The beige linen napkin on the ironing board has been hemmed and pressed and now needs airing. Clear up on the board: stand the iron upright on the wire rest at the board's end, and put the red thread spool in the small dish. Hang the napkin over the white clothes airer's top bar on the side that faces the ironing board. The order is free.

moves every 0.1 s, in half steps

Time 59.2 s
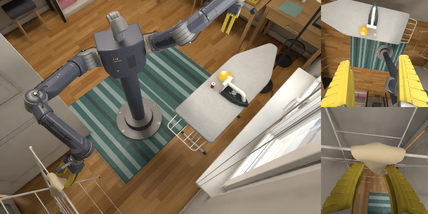C564 R371787287445566448431500573055e340738375 L593720482500600500450500413110e525695443

hold
hold
hold
hold
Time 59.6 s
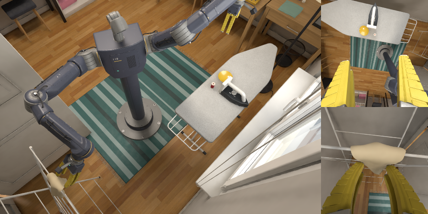C564 R371787287445566448431500573056e340738375 L593720482500600500450500413110e525695443

hold
hold
hold
hold
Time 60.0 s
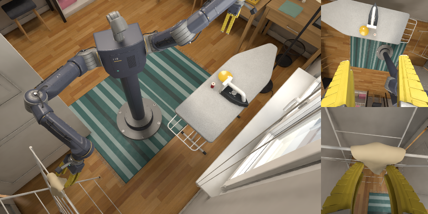C564 R371787287445566448431500573056e340738375 L593720482500600500450500413110e525695443

hold
hold
hold
hold
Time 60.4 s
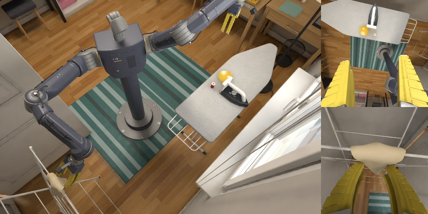C564 R371787287445566448431500573056e340738375 L593720482500600500450500413110e525695443

hold
hold
hold
R503496505
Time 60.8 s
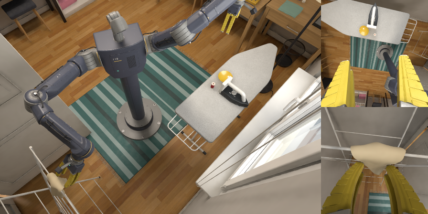C564 R371787287445566448431500573056e340738375 L593720482500600500450500413110e525695443

R509492511
R518484516
R526476522
R532470533
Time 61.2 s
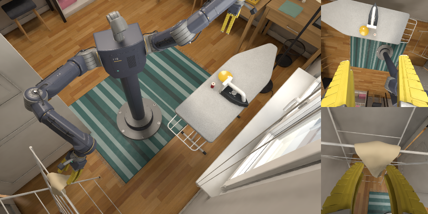C564 R375783292445566448431500572056e341735376 L593720482500600500450500413110e525695443

R498502499
hold
hold
hold
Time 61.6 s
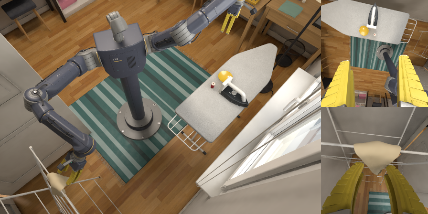C564 R374784291445566448431500573056e341735376 L593719482500600500450500413110e524695443

hold
hold
R514488523
R533474547
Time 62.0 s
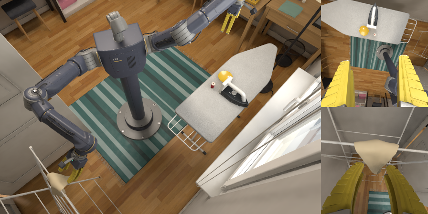C564 R376782294445566448431500572056e341734377 L593719482500600500450500413110e524695443

R542466558
R540472558
R535482570
R531492583
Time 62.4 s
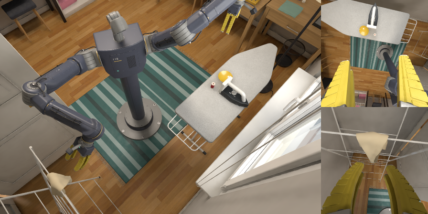C564 R384777308446565448431500572056e342726380 L593720482500600500450500413110e525695443

R531496590
R529500591
R526500583
R520500568
